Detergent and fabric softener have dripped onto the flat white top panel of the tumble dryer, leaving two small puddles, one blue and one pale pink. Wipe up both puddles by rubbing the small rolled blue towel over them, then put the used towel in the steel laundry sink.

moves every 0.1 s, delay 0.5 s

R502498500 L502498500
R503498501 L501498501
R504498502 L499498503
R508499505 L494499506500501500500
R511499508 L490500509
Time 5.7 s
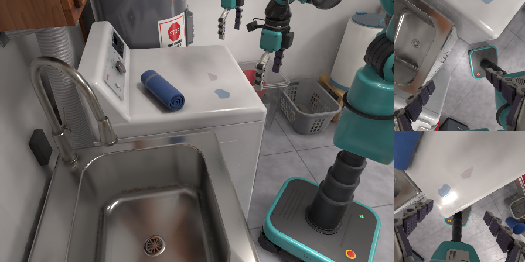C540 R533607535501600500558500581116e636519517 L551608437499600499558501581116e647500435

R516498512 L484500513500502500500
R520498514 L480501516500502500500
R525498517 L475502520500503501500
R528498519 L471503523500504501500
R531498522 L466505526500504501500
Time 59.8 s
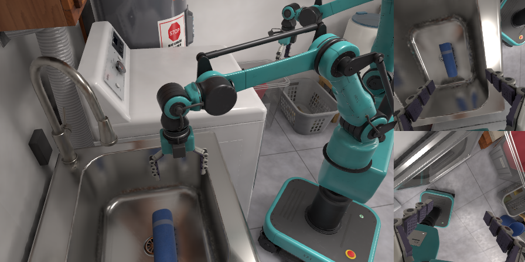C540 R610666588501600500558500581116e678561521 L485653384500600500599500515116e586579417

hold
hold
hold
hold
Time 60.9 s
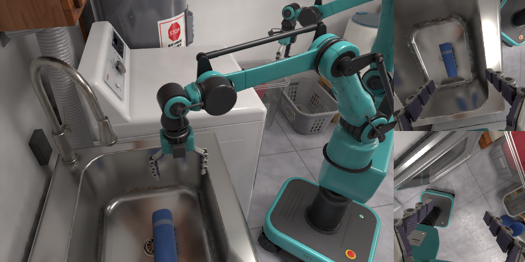C540 R610666588501600500558500581116e678561521 L485653384500600500599500515116e586579417

done
